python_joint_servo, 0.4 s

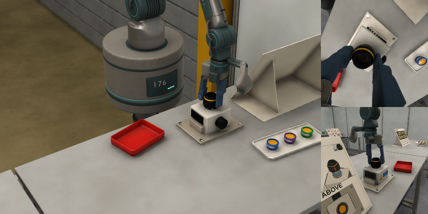R joints -3 30 118 -1 31 70, 508 21 114, 1 0 -100, 91 41 0, 54. Torso joints 255. Base. Camera 1738 -910 1082, -73 42 -54, 50 86 -1
arm.servo_j([-0.052, 0.531, 2.052, -0.013, 0.549, 1.217])
arm.gripper.move(0.054)
torso.move(0.255)
base.move(0.000, 0.000, 0.000)

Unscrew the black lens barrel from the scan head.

arm.servo_j([-0.070, 0.514, 2.066, 0.004, 0.557, 0.935])
arm.gripper.move(0.045)
